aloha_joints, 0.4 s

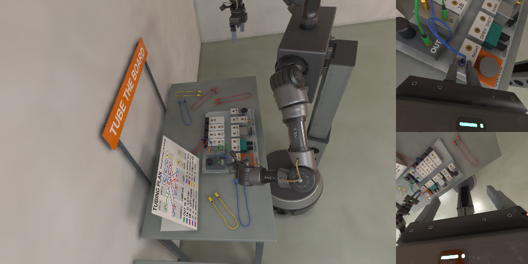R joints 130 13 -86 115 -83 41 -164, 381 -67 1403, 0 0 -100, 0 -100 0, 110. L joints -42 47 19 109 -53 1 19, 260 407 925, 41 -55 -73, -81 -59 -1, 20. Torso joints 938. Base. Camera -26 1034 2083, 39 -51 -77, -89 -41 -18
[-0.731, 0.821, 0.330, 1.898, -0.924, 0.021, 0.325, 0.18, 2.278, 0.223, -1.503, 1.998, -1.457, 0.717, -2.870, 1.00, 0.938, 0.000, 0.000, 0.000]

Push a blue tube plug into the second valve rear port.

[-0.751, 0.827, 0.351, 1.914, -0.927, 0.027, 0.336, 0.21, 2.277, 0.223, -1.503, 1.998, -1.457, 0.716, -2.869, 1.00, 0.938, 0.000, 0.000, 0.000]
